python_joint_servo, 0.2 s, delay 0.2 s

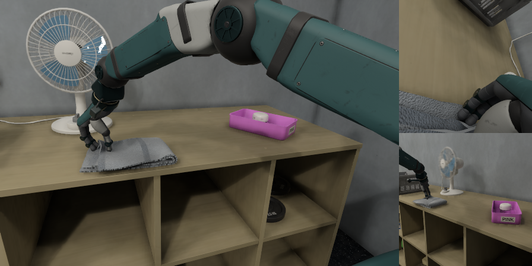R joints -28 60 51 36 -24, 724 358 706, 9 -23 -97, 67 73 -11, 36, tips 15 20 124, 21 72 126, 4 72 125. Torso joints 399. Camera 14 336 993, 88 -34 -34, -35 -94 4
arm.servo_j([-0.494, 1.056, 0.884, 0.625, -0.421])
arm.gripper.move(0.036)
arm.move_thumb(0.015, 0.020, 0.124)
arm.move_index(0.021, 0.072, 0.126)
arm.move_middle(0.004, 0.072, 0.125)
torso.move(0.399)

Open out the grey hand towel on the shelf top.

arm.servo_j([-0.491, 1.066, 0.858, 0.672, -0.421])
arm.gripper.move(0.022)
arm.move_thumb(0.015, 0.028, 0.125)
arm.move_index(0.021, 0.063, 0.126)
arm.move_middle(0.004, 0.064, 0.125)
